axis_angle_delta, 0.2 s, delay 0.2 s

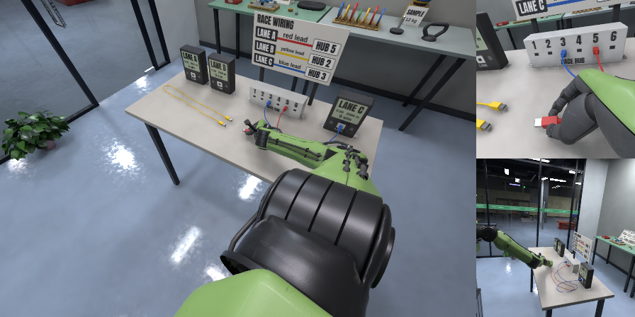R 444 -638 32, 68 -4 -74, -4 -100 2, 2, tips 14 34 124, 19 58 126, 6 45 63, -10 43 56. Base. Head -54 52. Camera 94 -62 677, 36 -50 -78, -81 -58 0

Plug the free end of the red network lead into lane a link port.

position: -3.3 0.4 2.6; rotation: -0.24 0.43 -0.87 12.7; gripper: 0.0; thumb: 0.5 1.7 -0.6; index: 0.0 -1.8 -0.7; middle: 0.0 0.0 0.0; ring: 0.0 0.0 0.0
